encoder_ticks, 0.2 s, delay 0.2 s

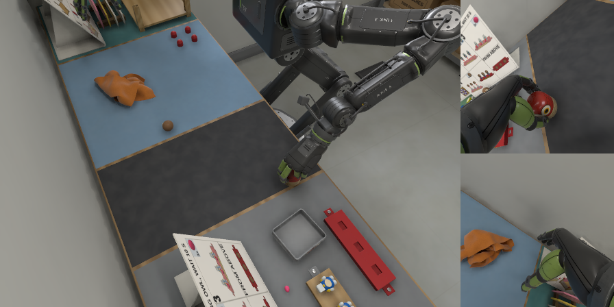R joints 75 45 -45 104 -122 101 -138, 529 -234 239, 0 0 -100, 100 0 0, 96, tips 15 -12 123, 21 106 124, 4 106 125, -13 107 122, -28 104 102. L joints 67 132 -98 134 65 -26 28, 217 481 46, 0 0 -100, -98 -19 0, 52, tips 16 -12 124, 24 -79 125, 6 -78 125, -10 -43 56, -22 -42 51. Torso joints 330. Base. Camera 589 827 851, -25 -50 -83, -89 45 -1
2907,2555,1536,3234,655,3195,481,96,15,-12,123,21,106,124,4,106,125,-13,107,122,-28,104,102,2809,3554,933,3575,2787,1751,2361,52,16,-12,124,24,-79,125,6,-78,125,-10,-43,56,-22,-42,51,330,0,0,2048

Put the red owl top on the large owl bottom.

2902,2556,1535,3236,652,3191,482,96,15,-12,123,21,106,124,4,106,125,-13,107,122,-28,104,102,2909,3561,884,3571,2805,1691,2305,36,16,-25,123,23,-73,124,6,-73,124,-10,-43,55,-21,-41,51,334,0,0,2048
